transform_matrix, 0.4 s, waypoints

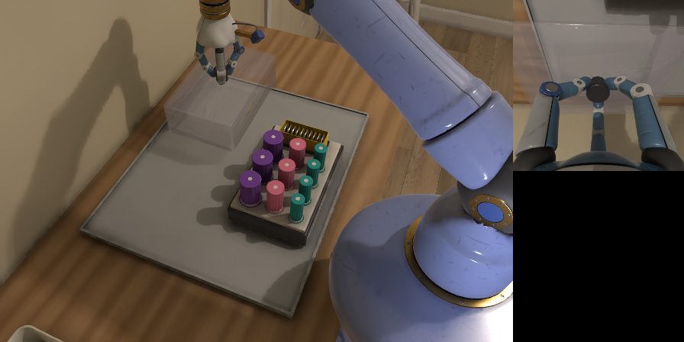R 634 -211 157, 0 0 -100, 35 94 0, 21, tips 0 -20 145, 15 10 146, -16 9 146. Base. Camera 144 424 780, 34 -54 -77, -85 -52 -1
matrix: -0.936 0.351 -0.003 0.634 0.351 0.936 0.001 -0.211 0.003 0.000 -1.000 0.157; gripper: 0.021; thumb: 0.000 -0.020 0.145; index: 0.015 0.010 0.146; middle: -0.016 0.009 0.146
base: 0.000 0.000 0.000

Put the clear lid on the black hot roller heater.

matrix: -0.936 0.352 -0.003 0.609 0.351 0.936 0.008 -0.200 0.006 0.007 -1.000 0.213; gripper: 0.006; thumb: 0.000 0.003 0.133; index: -0.016 -0.009 0.123; middle: 0.014 -0.008 0.124
